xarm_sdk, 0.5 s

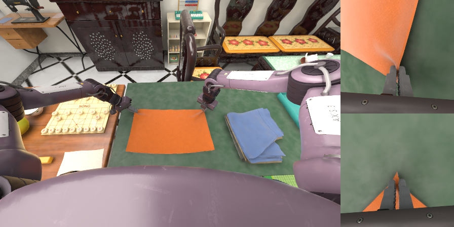R 564 -209 783, 11 -9 -99, -62 -79 0, 6. L 533 252 781, 4 -57 -82, -9 82 -57, 3. Base. Head 2 58. Camera 125 4 1411, 53 2 -85, 4 -100 0
right.set_servo_cartesian([563.6, -208.8, 782.8, 179.9, -8.0, -38.2])
right.set_gripper_position(43)
left.set_servo_cartesian([533.1, 252.2, 781.4, -145.1, -0.8, -174.6])
left.set_gripper_position(22)
base.move(0.0, 0.0, 0.0)
head.move(2.1, 57.5)

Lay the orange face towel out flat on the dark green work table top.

right.set_servo_cartesian([563.7, -209.2, 782.2, 179.8, -8.0, -38.2])
right.set_gripper_position(182)
left.set_servo_cartesian([534.9, 253.2, 782.3, -145.1, -0.8, -174.6])
left.set_gripper_position(137)
base.move(0.2, 0.0, 0.0)
head.move(2.2, 57.5)
